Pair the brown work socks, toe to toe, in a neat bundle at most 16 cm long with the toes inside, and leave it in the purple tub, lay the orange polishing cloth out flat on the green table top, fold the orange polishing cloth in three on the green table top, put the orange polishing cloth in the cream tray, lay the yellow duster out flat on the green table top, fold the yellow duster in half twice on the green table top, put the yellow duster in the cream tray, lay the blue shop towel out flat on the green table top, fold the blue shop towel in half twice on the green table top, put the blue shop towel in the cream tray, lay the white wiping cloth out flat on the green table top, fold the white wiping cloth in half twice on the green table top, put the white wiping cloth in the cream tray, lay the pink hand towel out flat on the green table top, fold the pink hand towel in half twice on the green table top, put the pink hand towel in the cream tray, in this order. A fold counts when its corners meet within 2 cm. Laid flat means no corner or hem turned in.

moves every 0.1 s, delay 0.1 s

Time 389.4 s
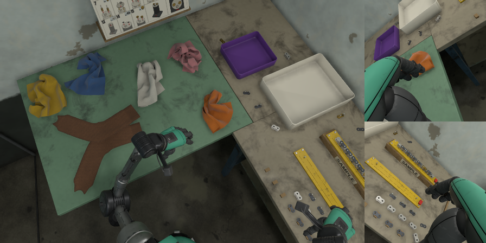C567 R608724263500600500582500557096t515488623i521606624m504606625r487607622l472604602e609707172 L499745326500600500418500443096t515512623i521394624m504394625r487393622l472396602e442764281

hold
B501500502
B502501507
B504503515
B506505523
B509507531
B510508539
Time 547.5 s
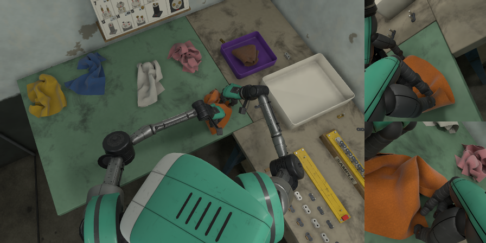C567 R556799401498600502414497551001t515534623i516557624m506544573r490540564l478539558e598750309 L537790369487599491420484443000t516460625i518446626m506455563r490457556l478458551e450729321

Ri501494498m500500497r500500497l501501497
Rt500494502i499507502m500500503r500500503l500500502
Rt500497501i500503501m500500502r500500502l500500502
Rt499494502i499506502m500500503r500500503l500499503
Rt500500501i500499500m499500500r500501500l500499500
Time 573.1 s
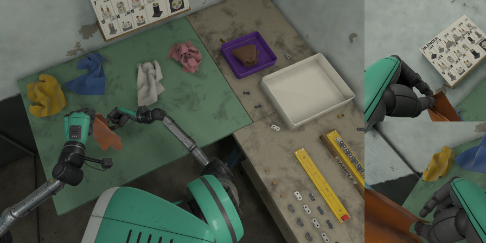C567 R426771358425528440438499578002t515534624i516558625m506544574r490540566l479539560e535762307 L430706342500574568500568426000t515459625i518446626m506455563r490457556l478458551e364718245

Rt500502500i500498500m500500499r499500500
Rt500505498i501495498m500500498r500501498l500500498
Rt500498501i500501501m500500501r500501500l499500500
Rt500501500i500499500m500500501l500500499
Rt501505499i501495499m500500498r500500498l501500499
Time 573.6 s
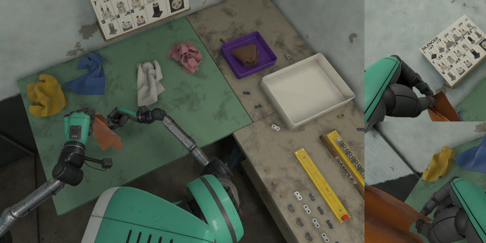C567 R426771358425528440438499578000t515537624i516556625m506543574r490541565l478539559e535762307 L430706342500574568500568426000t515459625i518446626m506455563r490457556l478458551e364718245

Rt501510497i502490496r500500497l501501497
Rt499497501i499503501m500500501r500499501l500500501
Rt499498501i499502501
Rt500502499i500498499m500500501r500500501
Rt501508497i502491497m500500497r500500497l500501498
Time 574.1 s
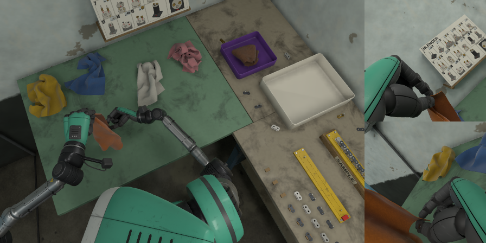C567 R426771358425528440438499578000t515538624i516554625m506543574r490540565l478539559e535762307 L430706342500574568500568426000t515459625i518446626m506455563r490457556l478458551e364718245

Rt501510497i502490497l501501497
Rm500500497r500500497
Rm500500497r500500497l501501498
Ri501492497m500500497l500500498
Rt500509497m500500497r500500497l500500498
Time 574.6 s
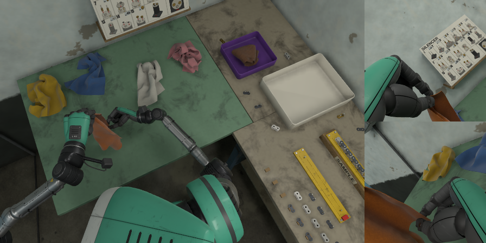C567 R426771358425528440438499578000t516541623i517552625m506544568r490540561l479540555e535762307 L430706342500574568500568426000t515459625i518446626m506455563r490457556l478458551e364718245

Rm500500497l500500498
Rm500500497r500501497l500501498
Rm500500497l500501498
Rm500501498l500501498
Rm500501498r500501499
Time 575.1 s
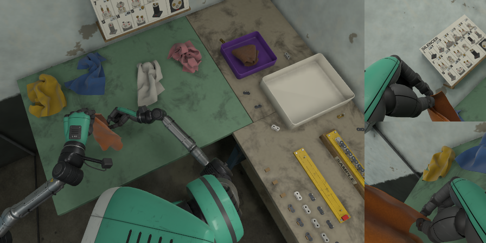C567 R426771358425528440438499578000t516541623i517552625m506545563r490541557l478542551e535762307 L430706342500574568500568426000t515459625i518446626m506455563r490457556l478458551e364718245

hold
Rr499502499
R503497502501501498500
R507494504503502495500e512494507
R510492506505502493500
R510491506505502493500
R510491506505503493500
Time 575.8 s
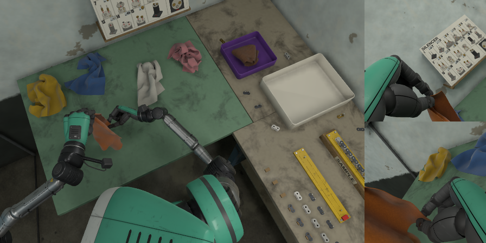C567 R428769360426536444439500580000t516541623i517552625m506545563r490543556l478542551e540760310 L430706342500574568500568426000t515459625i518446626m506455563r490457556l478458551e364718245

R510491507504503492500
R507494505503502494500
hold
hold
R500499500
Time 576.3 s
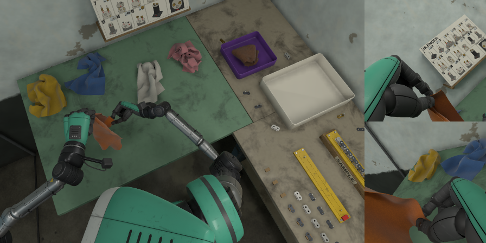C567 R432767362427545448442501582000t516541623i517552625m506545563r490543556l478542551e544758312 L430706342500574568500568426000t515459625i518446626m506455563r490457556l478458551e364718245

hold
hold
hold
hold
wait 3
R507491506504502497500 L493501502500503497500
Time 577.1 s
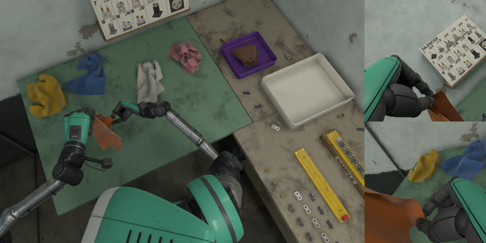C567 R432766362427545448442501582000t516541623i517552625m506545563r490543556l478542551e544758312 L430706342500574568500568426000t515459625i518446626m506455563r490457556l478458551e364718245

R513482512508504494500 L485502505500506495500
R516477516510505493500 L480503506500507493500
R515478515510505493500 L480504506500508493500
R514478515510505493500 L480504507500508492500
R512477515511506493500 L480504508500508493500
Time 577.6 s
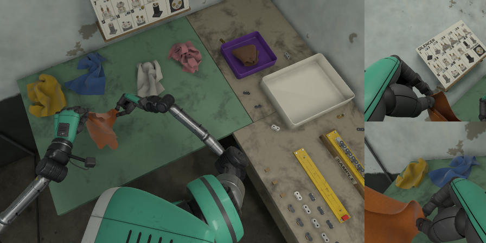C567 R439757370430560462449494586000t516541623i517552625m506545563r490543556l478542551e550752317 L422708345516573566498568426000t515459625i518446626m506455563r490457556l478458551e361717234

R510478514511506493500 L480505508500508493500
R508480512510505493500 L479506509499507493500
R505479512509504494500 L477506509499503492500
R503479512509504494500 L477505509498499492500
R503478512509505494500 L477507509497497493500
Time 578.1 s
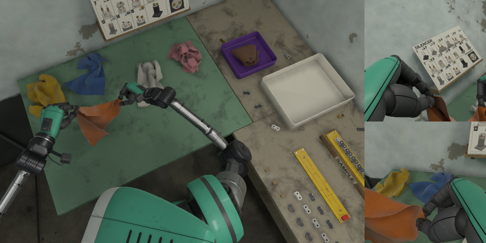C567 R442747377434573480455484588000t516541623i517552625m506545563r490543556l478542551e551747321 L412710350531571564501567425000t515459625i518447626m506455563r490457556l478458551e360715228

R503478511509505494500 L477507510497497493500
R502478512509505495500 L476508511497497493500
R500477512509504495500 L475509511497497493500
R499478512509504494500 L476509511497497493500
R499479512509504494500 L476509512497497493500
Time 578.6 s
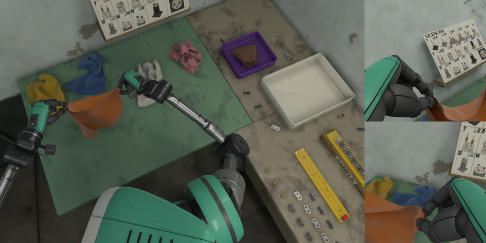C567 R443737384441581497460474588000t516541623i517552625m506545563r490543556l478542551e548743326 L400715355536570561513562422000t514459625i518447626m506455563r490457556l478458551e360715228

R498482512509505494500 L477508513497497493500
R497484512509505495500 L478508513497497493500
R496487512509505495500 L480508514497496493500
R495490512509504495500 L481508515498496493500e501499509
R494493513507503496500 L483507515498497494500
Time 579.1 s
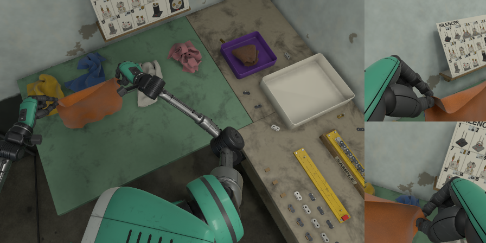C567 R442729391449585514464464586000t516541623i517552625m506545563r490543556l478542551e542739331 L390719362542568560524555420000t514459625i518447626m506455563r490457556l478458551e360716232

R494495513506502497500 L483506515499498496500
R493496514505502498500 L485506516500499497500
R492496514504501498500 L486507516500499498500
R492497515504501498500 L486507516500498498500
R491497515504501499500 L486506516500498498500
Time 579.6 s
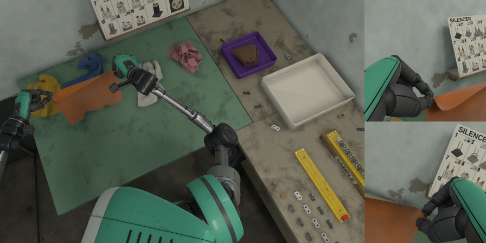C567 R438727399453586522465459584000t516541623i517552625m506545563r490543556l478542551e537736333 L382722370544566560529553420000t513458625i518448626m506455563r490457556l478458551e362717238

R491497516504502499500 L487506517500498497500
R490497516504502499500 L487506517499498497500
R489498516505501498500 L488506518499498497500
R490499515504501498500e489492505 L490505517
R493499510503501499500 L494503511500499499500
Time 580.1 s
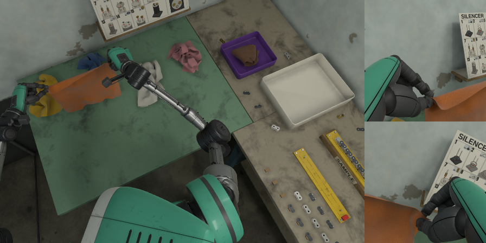C567 R433727407456585529465454582000t516541623i517551625m506545563r490543556l478542551e530734335 L376725378546565561534551421000t512458625i518448626m506455563r490457556l478458551e365719247

L498501505
hold
hold
L500499499
hold
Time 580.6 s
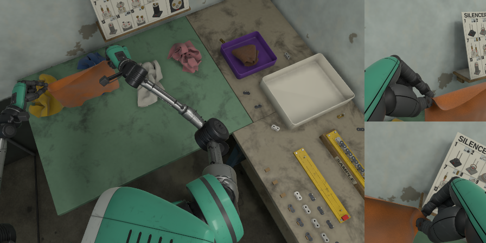C567 R432726408457585530466453581000t516541623i517551625m506545563r490543556l478542551e529733335 L375726380546564561535551421000t512457624i518449626m506455563r490457556l478458551e366720248

hold
L499499499
L499498499
L499499499
hold
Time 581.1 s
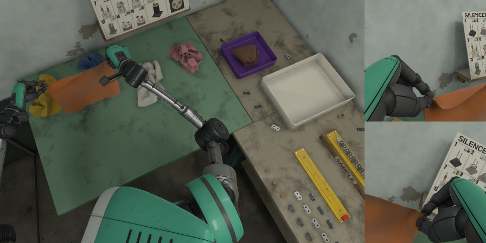C567 R432727408457585530466453581000t516541623i517551625m506545563r490543556l478542551e529733335 L375726379546564561535551421000t511457624i518449626m506455563r490457556l478458551e366720248

hold
hold
hold
hold
hold
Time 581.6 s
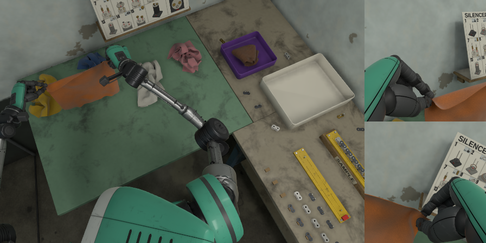C567 R432727408457585530466453581000t516541623i517551625m506545563r490543556l478542551e529733335 L375726379546564561535551421000t510457624i518449625m506455563r490457556l478458551e366720248

hold
hold
hold
hold
hold
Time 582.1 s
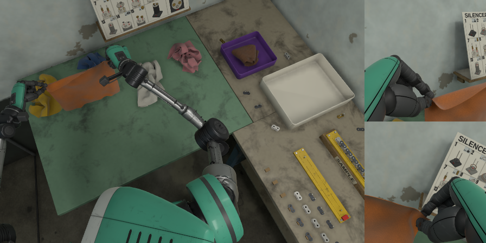C567 R432727408457585530466453581000t516541623i517551625m506545563r490543556l478542551e529733335 L375726379546564561535551421000t510457624i518449625m506455563r490457556l478458551e366720248

hold
hold
hold
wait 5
R502504498 L501504498
R503509496 L502509496
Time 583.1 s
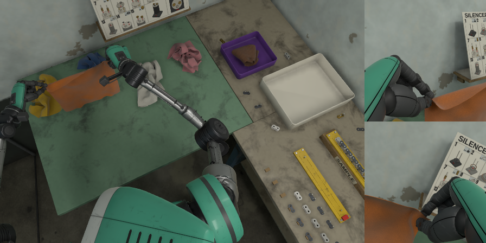C567 R432727408457585530466453581000t516541623i517551625m506545563r490543556l478542551e530733335 L375726379546564561535551421000t510457624i518449625m506455563r490457556l478458551e366720247

R503513494 L503513493
R503513492 L503513492
R504514491 L504513491
R505514491 L505514491
R505515489 L506515489
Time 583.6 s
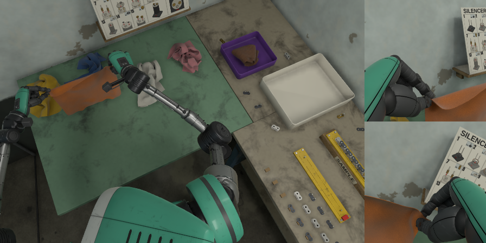C567 R434733405457585530466453581000t516541623i517551625m506545563r490543556l478542551e533738333 L376732376546564561535551421000t510457624i519450625m506455563r490457556l478458551e365723243

R506515487 L506516487499501501500
R507517485501500499500 L508516485499501502500
R508517483 L509516483499501502500e495498484
R509518481501500499500 L511517481499501502500
R510518480 L510518479499501502500
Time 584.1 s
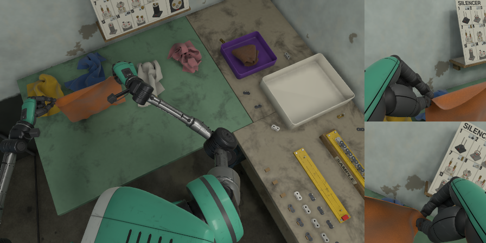C567 R438741397457585531465453581000t516541623i517551625m506545563r490543556l478542551e540743328 L380740369545566560533550420000t510456624i519450625m506455563r490457556l478458551e363723236

R510519478501500500500 L512519478
R511519477501501500500 L512519478499501501500
R511519477501501499500 L512518478499501502500
R511519477501500499500e519507487 L512518477498501502500
R511519477501500499500 L512518477498501502500
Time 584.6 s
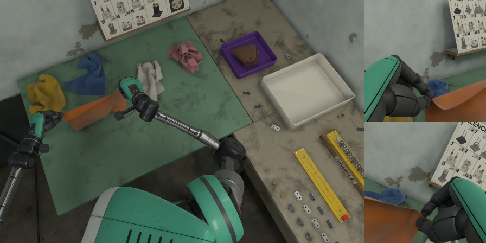C567 R443751387458584534466451580000t516541623i517551625m506545563r490543556l478542551e549749321 L386750358543569559530550419000t510456624i519450625m506455563r490457556l478458551e362725226

R511519477501500499500 L512518478499501502500
R510518478 L511517479499501502500
R509518479501500499500 L511517480499501502500
R509518480 L510517481
R509518481501500499500 L510518482499501501500
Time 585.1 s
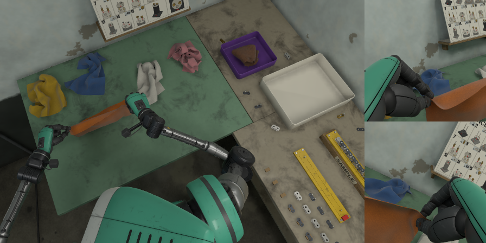C567 R448760376459584535465450579000t516541623i517551625m506545563r490543556l478542551e557752313 L391759347542571557527550418000t510456624i519450625m506455563r490457556l478458551e364730216

R509518482502499500500 L509517483499501501500
R509517481502499500500 L509517483
R509517481502499499500i501492497 L509517483499500501500
R508516482502499499500e513500487 L510517483499500501500
R508517482502499500500 L510516483499501502500
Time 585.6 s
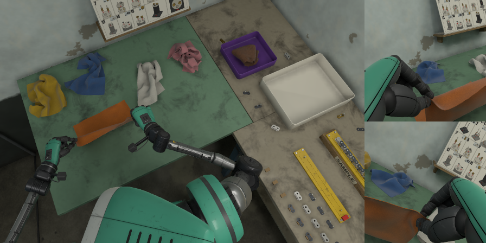C567 R453769366460583538464448577000t515541623i517551625m506545563r490543556l478542551e564754305 L396768339541573555526549417000t510456624i519450625m506455563r490457556l478458551e367735209

R508517482502499500500 L509516484
R509518482 L509517484499500501500
R508517483502499499500 L509517484499500501500
R508517483502499499500 L509516484
R508517483502499500500 L508515485499501501500
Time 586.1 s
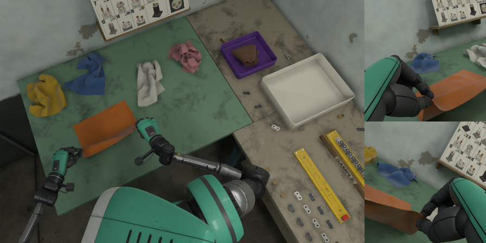C567 R457778358459582540462445575000t515541623i517551625m506545563r490543556l478542551e569755297 L400776330539574554524548416000t510456624i519450625m506455563r490457556l478458551e371738202

R509518483502499500500 L508516485498501501500
R508518483502499500500e509500485 L508516485
R507517483502499499500 L508516485499500502500
R507517483502499499500 L508516485
R507517483 L509515486499500502500
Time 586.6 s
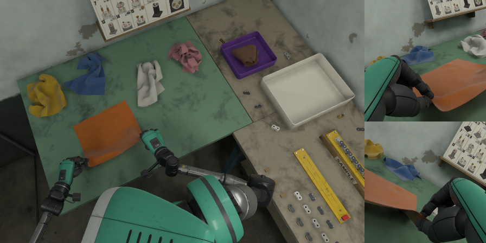C567 R461786349459581542461443572000t515541623i517551625m506545563r490543556l478542551e574755289 L404784323538576552522547415000t510456624i519450625m506455563r490457556l478458551e376741196

R507516484502499500500 L508515486
R505510490 L505510491
hold
L500500500
hold
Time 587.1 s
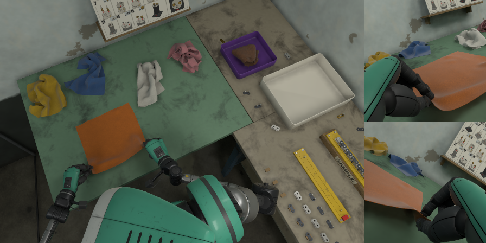C567 R464792344459580543460441570000t515541623i517551625m506545563r490543556l478542551e575755284 L407789318537577552522547414000t509455624i519451625m506455563r490457556l478458551e379743193

hold
hold
hold
R500500500 L501500500
hold
hold
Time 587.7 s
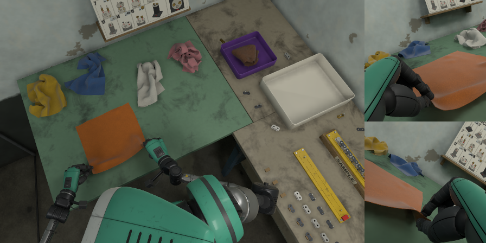C567 R464792344459580543460441570000t515541623i517551625m506545563r490543556l478542551e575755284 L407789318537577551522547414000t509455624i519451625m506455563r490457556l478458551e379743193

hold
hold
hold
Li500510496
hold
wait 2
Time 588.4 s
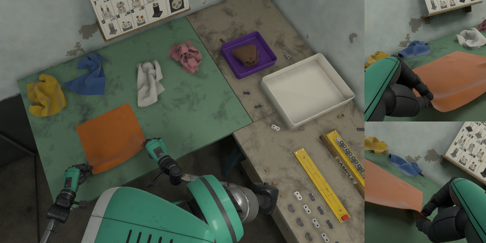C567 R464792344459580543460441570000t515541623i517551625m506545563r490543556l478542551e575755284 L407789318537577552522547414000t508455623i517451625m506455563r490457556l478458551e379743192

hold
hold
hold
hold
hold
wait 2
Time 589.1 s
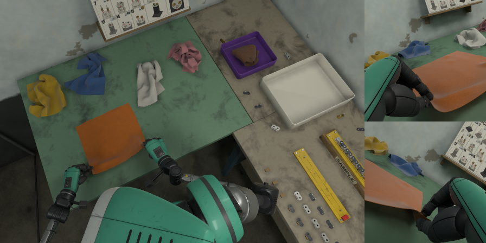C567 R464792344459580543460441570000t515541623i517551625m506545563r490543556l478542551e575755284 L407789318537577552522547414000t508455623i517452625m506455563r490457556l478458551e379743193

hold
R501505499 L501505499
R502509497 L502510497
R502511496 L502512496
R502510496 L502511497
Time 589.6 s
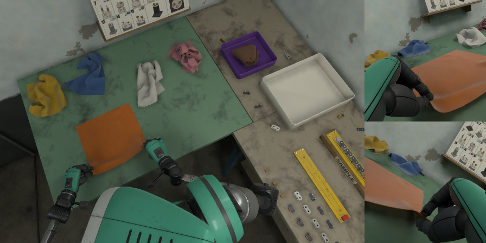C567 R464794343459580543460442570000t515541623i517551625m506545563r490543556l478542551e575756283 L407792317537577551522546414000t508455623i517452625m506455563r490457556l478458551e380744192

R502509497 L501509497
R502507498 L501508497
R501505499 L500505498
R501503498e500499501 L500503499
Rt501506498i501495498m500500502r500499502l500499501 L500501499t508494498i501505498m500500502r500500502l500501501
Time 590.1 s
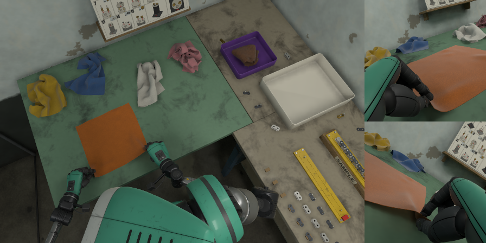C567 R465798342459580543460441570000t515541623i517551625m506545563r490543556l478542551e575756281 L408796316537577552522547414000t508455623i517452625m506455563r490457556l478458551e381745192

Rt500499500i500502500m500499507r500499504l500499503 Lt508503500i500497500m500502507r500501504l500501503
Rt500496501i499506501r501497507l501498506 Lt507508501i499491501m500503509r500502508l501503506
Rt500495501i499506501m500499508r500498507 Lt508509501i498489501m500501508l501502507
Ri499504501m500500505 Lt509508501i498490501m500499505r500501505
Rt500497500i500503500m500500503r500500502l500500502 Lt503504501m500500502
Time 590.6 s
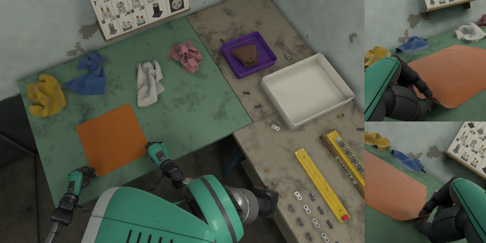C567 R465798342459580543460441570000t515537624i516557626m506543572r490540564l479539557e575756281 L408796316537577552522547414000t515463624i516443625m506457573r490460564l479461558e381745191

R501499500t500495500i500503500m500500502r500500502l500500502 L500499499t500504500i500497500m500500501
Rt500496500i500502500 Lt499503500i500497500r500500501
R501498500t500492500i499505500 L499499499t499504500i499496500
R501498499t499494501i499503500l500500501 L499499499i499497500
R503498498t499491501i499505500 L497498497t500504500i500496500
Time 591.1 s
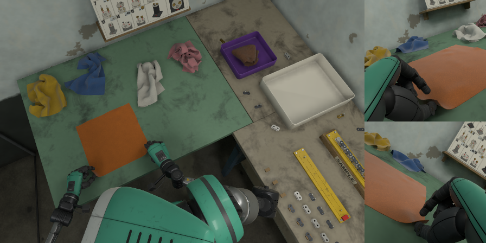C567 R465797342459580543460441570006t515531624i516562625m506543575r490540566l479539559e576755281 L408796316537577552522547414007t515469624i515437625m507457574r490460566l479461559e381745191

R506498496 L496497494i500497500
R509497493t500491500i500504500 L493497491t500504500i500496500
R511496491t500493500i500502500 L492497489
R510495492t500492500i500504500 L492496490t500503500i500497500
R508495495499501499500 L495496492499500501500t500503500i500497500
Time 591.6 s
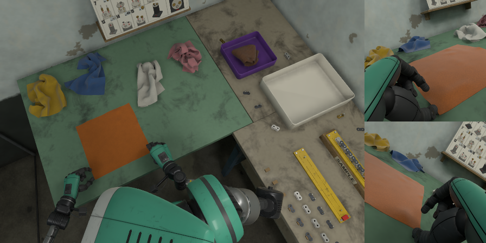C567 R469796339459580543460442570018t515522624i515567626m506543575r490540566l478539560e580752280 L405795312537577552522547414014t515474624i515433625m507457574r490460566l479461559e379740188

R503494499496501496500t500499500i500504500 L498494497494497503500t500503500i500497500
R500493502492502493500t500501500i500504500 L500494500489494506500t500503500i500497500
R498492503489502491500t500502500 L502493502486493507500t500503500i500497500
R498492503488502490500t500499500i500503500 L502493503485492507500t500503500i499497500e504510507
R497491504488502490500t500499500 L502491504485492508500t500503500i499497500
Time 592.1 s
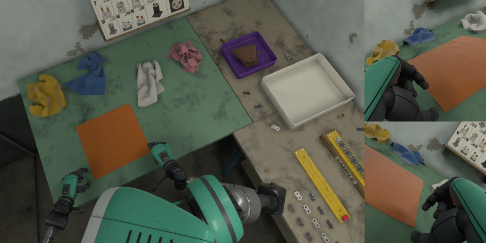C567 R471793339468588535457454578023t515520624i515572626m506543575r490540566l478539560e579751287 L404792310528587541526535410021t515478624i516428625m507457574r490460566l479461559e381743187

R496491505488502490500t500498500i500503500 L502491504485492508500t500503500i500497500
R495491506488502490500t500498500 L503491505485492507500t500503500
R495491508488502490500t500498500i500502500 L503491506485492507500t500503500i500498500
R494491510488502490500t500498500i500502500e477507524 L504490508485492507500t500503500i500498500
R493490511488502491500t500498500 L505490509485492508500i500497500
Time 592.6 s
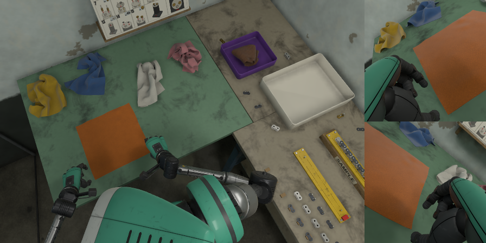C567 R469789341486598516454479586027t515518624i515576626m506543575r490540566l478539560e570754297 L405788312512597520536515408027t515483624i515424625m506457574r490460566l479461559e383752199

R492490513488502491500t500497500i499503500 L506490511485492508500t500503500i500497500
R491490513489501491500i500502500 L507491511486493507500
R494493509493501494500 L505493508490496505500
R497496504
R500499500499500499500
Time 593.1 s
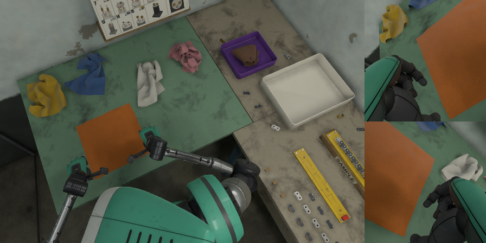C567 R466785346499600500455500589031t515515624i515579626m506543575r490540566l478539560e559756305 L407784316500600500545500411032t515486624i515421625m506457574r490460566l479461559e387758217

hold
hold
hold
hold
hold
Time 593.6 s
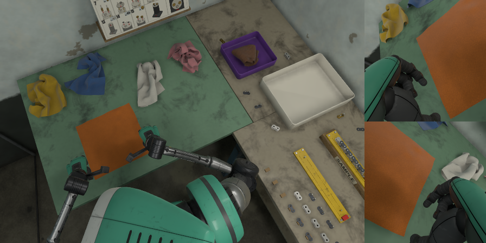C567 R466785345500600500454500589032t515515624i515579626m506543575r490540566l478539560e559756306 L407784316500600500545500410032t515486624i515421625m506457574r490460566l479461559e387758217

Lt500503501i500496501m499500504r500500501
Lt500511501i502487501m499497520r500502512l501501504
R500500500 Lt500519500i504481500m498476542r498488541l501499526
Lt501521498i505482499m498445543r497458552l497476546
Lt501515498m499448527r497433537l491442538
